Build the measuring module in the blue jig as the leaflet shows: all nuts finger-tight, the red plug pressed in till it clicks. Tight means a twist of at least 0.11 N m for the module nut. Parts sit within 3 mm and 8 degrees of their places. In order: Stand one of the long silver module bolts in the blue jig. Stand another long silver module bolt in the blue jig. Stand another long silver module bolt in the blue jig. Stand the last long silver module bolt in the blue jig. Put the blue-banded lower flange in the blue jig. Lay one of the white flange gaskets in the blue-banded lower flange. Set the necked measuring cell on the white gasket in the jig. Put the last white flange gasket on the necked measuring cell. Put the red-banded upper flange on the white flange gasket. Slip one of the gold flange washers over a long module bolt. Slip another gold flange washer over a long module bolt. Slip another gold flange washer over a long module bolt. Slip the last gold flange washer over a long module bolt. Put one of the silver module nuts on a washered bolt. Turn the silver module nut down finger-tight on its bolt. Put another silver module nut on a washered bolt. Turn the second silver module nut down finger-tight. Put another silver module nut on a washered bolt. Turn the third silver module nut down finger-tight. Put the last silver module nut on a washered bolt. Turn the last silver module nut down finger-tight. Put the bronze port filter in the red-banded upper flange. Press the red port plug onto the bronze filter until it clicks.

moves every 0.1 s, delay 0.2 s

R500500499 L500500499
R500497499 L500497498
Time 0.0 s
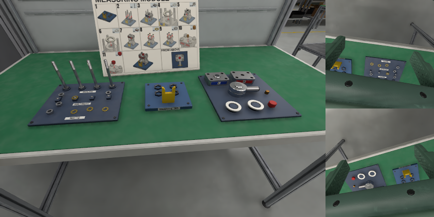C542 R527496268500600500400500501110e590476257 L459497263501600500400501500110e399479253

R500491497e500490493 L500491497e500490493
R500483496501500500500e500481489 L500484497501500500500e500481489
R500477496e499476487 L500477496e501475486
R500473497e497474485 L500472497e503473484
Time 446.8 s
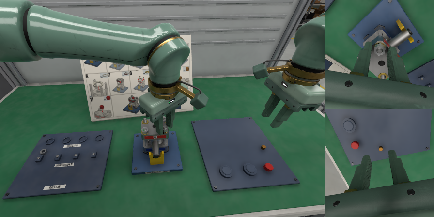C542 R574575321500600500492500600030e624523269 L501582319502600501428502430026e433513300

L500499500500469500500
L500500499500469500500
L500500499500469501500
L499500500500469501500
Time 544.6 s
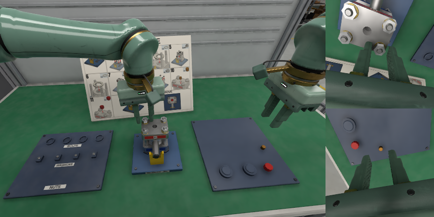C542 R574575322500600500492500600030e624523269 L487582328501600500403501475026e422514298

L500500499500469500500
L500499499500469500500
L500499500501469500500
L500500500501470500500
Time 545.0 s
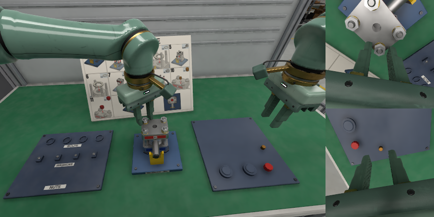C542 R574575322500600500492500600030e624523269 L487582328501600500425501434026e422515299

L500500499500470500500
L499499499500469500500
L499499499500469500500
L500499499500469500500
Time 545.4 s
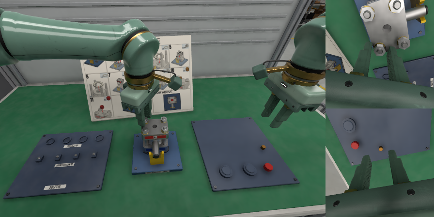C542 R574575322500600500492500600030e624523269 L487582328500600501462501407026e422516299

L500500500500469500500
L500500500500469500500
L500500500500469500500
L500499499500469500500
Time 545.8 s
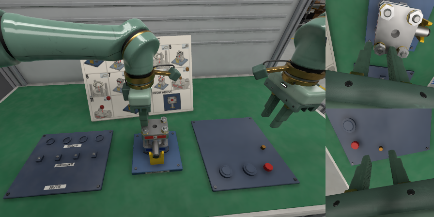C542 R574575322500600500492500600030e624523269 L487582327500600501508501400026e421516299

L500499499500469500500
L500499499500469500500
L500500500500469500500
L500500500500470500500
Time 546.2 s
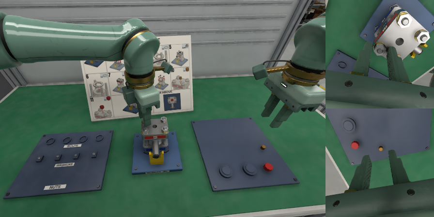C542 R574575322500600500492500600030e624523269 L487582327499600501552501415026e421518299

L500500499500470500500
L500499499500469500500
L500499499500469501500
L500499499500476501500
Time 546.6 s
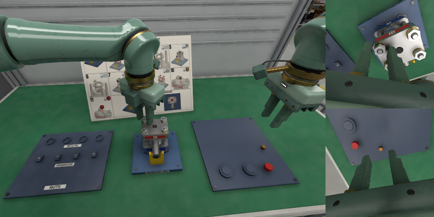C542 R574575322500600500492500600030e624523269 L488582327499600500585501447026e421519300

L500500499500488500500
hold
hold
hold
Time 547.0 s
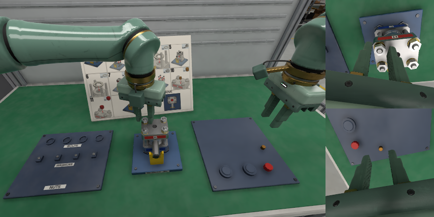C542 R574575322500600500492500600030e624523269 L488582327499600500596501473026e421520300

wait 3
L500499499500500500495
hold
L500499500501500500495
L500500500
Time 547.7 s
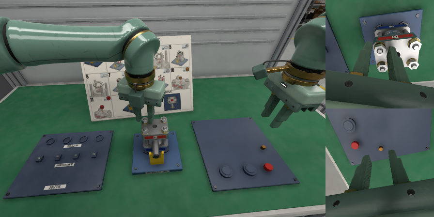C542 R574575322500600500492500600030e624523269 L488582327499600500596501473023e421520300

L500500499500500500495
hold
hold
hold
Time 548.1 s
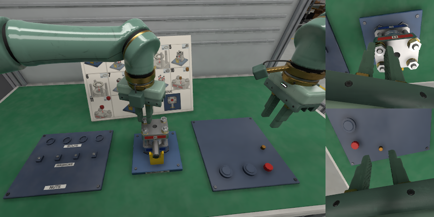C542 R574575322500600500492500600030e624523269 L488582328499600500596501473016e421520300

L500500499500500500495
hold
L500500499500500500504
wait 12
L500499500500509500500
L499499500500525500500
L499499499500536500500
L499499499500540500500
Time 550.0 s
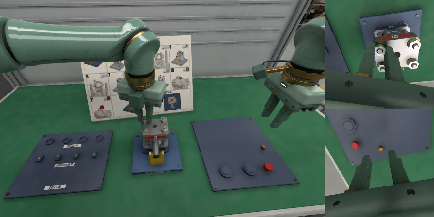C542 R574575322500600500492500600030e624523269 L488582327498600500595502468016e421520300

L500499499500540500500
L500499499500540500500
L500499499500540500500
L500499500500540500500
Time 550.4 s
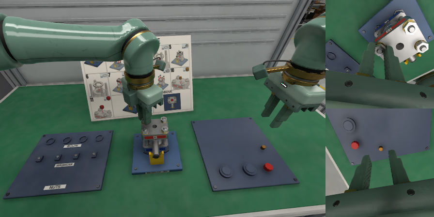C542 R574575322500600500492500600030e624523269 L487582327499600501562501422016e421518299

L500499500500540500500
L499499500500540500500
L499499499500540500500
L500499500500539500500
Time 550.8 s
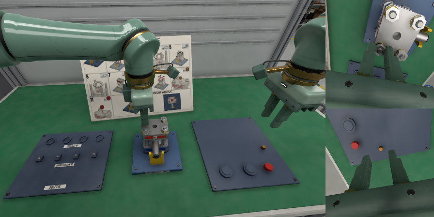C542 R574575322500600500492500600030e624523269 L487582327500600501508501400016e422516299

L500499500500539500500
L500499500500540500500
L500499499500540500500
L500499500500540500500
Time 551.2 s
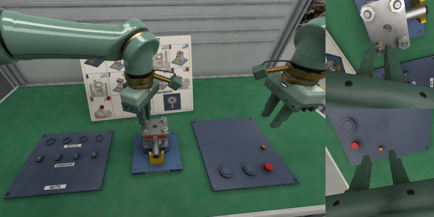C542 R574575322500600500492500600030e624523269 L487582328501600501451501413016e422515299

L500499500500540500500
L500499500500540500500
L500499499501540500500
L500499499500540500500
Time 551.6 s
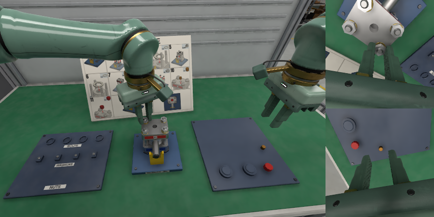C542 R574575322500600500492500600030e624523269 L487582328501600500410501456016e422514298

L500499500500540500500
L500499500500531500500
L500499499500515500500
hold
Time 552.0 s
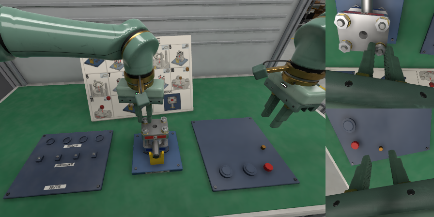C542 R574575322500600500492500600030e624523269 L487582328501600500401502515016e422513298

hold
L500499499500500500515
L500499499500500500510
hold
